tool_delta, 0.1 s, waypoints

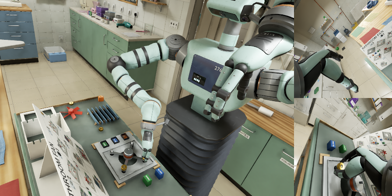R 79 610 562, -2 100 1, -10 1 -100, 14, tips 16 21 104, 14 59 106, 6 38 53. L 152 144 263, 0 100 0, 76 0 65, 81, tips 13 10 103, 18 -89 104, 3 -90 105. Base. Camera 1512, 7 51 86, 99 -14 0

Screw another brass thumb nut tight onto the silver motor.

R499502499499501472501t499500500i500500500m500500504 L499500500500500500500 B500500500
